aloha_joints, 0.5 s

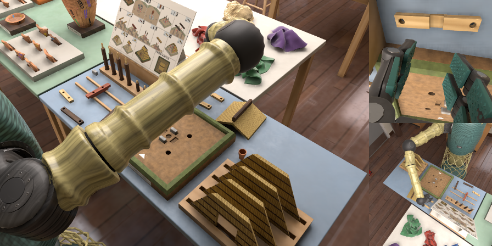R joints 108 22 44 73 -39 -75 50, 824 -134 57, -37 14 -92, -37 -93 0, 48. Torso joints 625. Base. Camera -41 -617 877, 59 37 -72, 53 -85 0
[1.890, 0.386, 0.774, 1.282, -0.680, -1.306, 0.873, 0.43, 0.625, 0.000, 0.000, 0.000]

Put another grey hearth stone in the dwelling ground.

[1.713, 0.246, 0.823, 0.835, -0.581, -1.546, 0.753, 0.43, 0.625, 0.000, 0.000, 0.000]
